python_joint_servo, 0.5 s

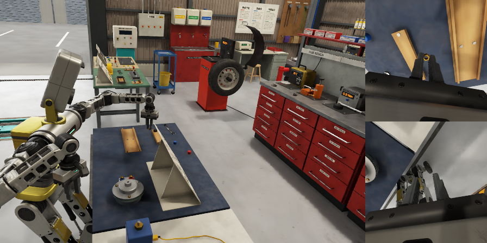R joints 108 87 -75 132 -66 113 -110, 263 -333 231, 0 0 -100, -35 -94 0, 29. L joints 77 81 -72 85 87 -95 -97, 403 520 109, 0 1 -100, -99 17 0, 12. Torso joints 399. Base. Camera 657 -1073 886, -2 91 -41, 100 5 6
right.servo_j([1.890, 1.525, -1.315, 2.298, -1.153, 1.980, -1.927])
right.gripper.move(0.029)
left.servo_j([1.337, 1.412, -1.251, 1.476, 1.513, -1.656, -1.688])
left.gripper.move(0.012)
torso.move(0.399)
base.move(0.000, 0.000, 0.000)

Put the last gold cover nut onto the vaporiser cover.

left.servo_j([1.319, 1.491, -1.210, 1.896, 1.584, -1.686, -1.350])
left.gripper.move(0.007)
